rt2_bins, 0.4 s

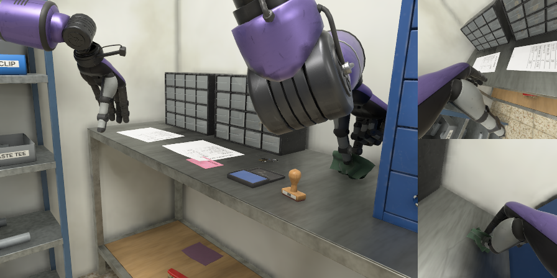R 650 -835 944, -1 0 -100, 58 -81 -1, 0, tips 27 68 216, 29 95 218, 12 80 110, -18 75 98, -39 74 89. L 764 -24 1009, 0 0 -100, -100 0 0, 168, tips 26 19 216, 37 -182 218, 7 -183 219, -22 -184 213, -49 -181 180. Camera -349 -502 1207, 97 11 -22, 11 -99 1

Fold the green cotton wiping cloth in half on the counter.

0 128 128 136 128 128 128 255 128 128 128 128 128 128 128 128 128 128 128 128 128 128 128 128 128 128 128 128 128 0 128 128 128 128 128 128 128 128 128 128 128 128 128 128 128
